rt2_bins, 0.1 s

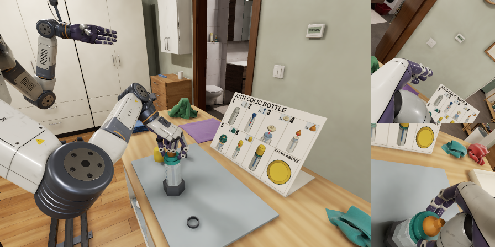R 552 -151 165, 1 0 -100, 77 -64 0, 42, tips 16 16 125, 23 73 125, 6 74 125, -10 43 56, -22 42 51. L 447 274 543, 53 -82 -22, -84 -54 0, 96, tips 15 12 123, 21 -106 124, 4 -106 125, -13 -107 122, -28 -104 102. Base. Camera 341 -683 525, 41 82 -40, 89 -46 -3

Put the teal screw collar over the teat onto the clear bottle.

0 128 128 128 129 129 148 128 128 126 128 128 130 128 128 130 128 128 128 128 128 128 128 128 128 128 128 128 128 0 128 128 128 128 128 128 128 128 128 128 128 128 128 128 128 128 128 128
